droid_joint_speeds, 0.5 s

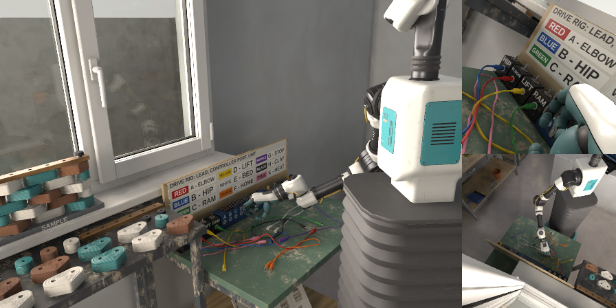R joints -18 35 79 -44 8 85, 416 -411 78, 45 9 -89, 89 -6 45, 11, tips 17 29 106, 17 66 108, 6 44 74, -10 40 66, -21 39 60. Torso joints 385. Base. Camera 469 944 783, 1 -95 -30, -100 0 -4

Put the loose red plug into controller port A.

[-0.10, 0.36, -0.10, -0.70, 0.85, -0.37, 0.88, 0.000, 0.000, 0.000, 0.000, 0.000, 0.000, 0.000, 0.000, 0.000, 0.000, 0.000, 0.000, 0.000, 0.000, 0.000, 0.000, 0.000, 0.000, 0.000]
